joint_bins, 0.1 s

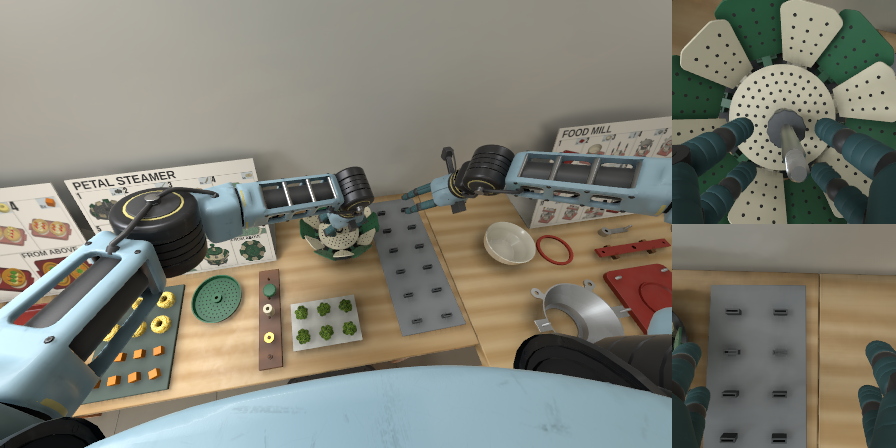R joints 98 72 -123 114 -121 48 -37, 495 -320 174, 42 2 -91, 4 -100 0, 112, tips 18 -66 131, 19 65 131, -19 65 132, -19 -65 131. L joints 72 -5 -101 66 -121 73 2, 494 -84 117, 28 3 -96, 22 -98 3, 42, tips 19 29 131, 19 -29 131, -19 -29 131, -19 29 131. Torso joints 839. Base. Head -9 57. Camera 123 -13 705, 53 -8 -84, -15 -99 0

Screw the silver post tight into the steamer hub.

128 128 128 128 128 128 128 255 128 128 128 128 128 128 128 128 128 128 128 128 127 124 133 114 139 132 113 96 128 128 128 128 128 128 128 128 128 128 128 128 128 128 128 128 128 128
